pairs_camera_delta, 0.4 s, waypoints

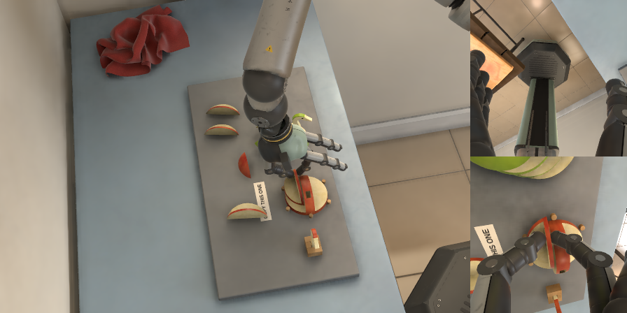R 118 28 1421, 28 50 82, 95 -27 -16, 3, tips 0 -12 145, 23 94 136, 0 9 147, -23 94 136. L 379 269 911, 8 54 84, -82 -44 36, 126, tips 0 76 145, 23 -74 147, 0 -74 147, -23 -74 147. Base. Camera 1270, -8 -54 -84

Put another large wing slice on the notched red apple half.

R: position x=+0 y=+0 z=+0 grip=+8 thumb thumb_x=+0 thumb_y=-3 thumb_z=+0 index index_x=+0 index_y=+9 index_z=-7 middle middle_x=+0 middle_y=+5 middle_z=+0 ring ring_x=+0 ring_y=+9 ring_z=-7 | L: position x=+0 y=+0 z=+0 | base forward=+0 left=+0 turn_left=+0.0
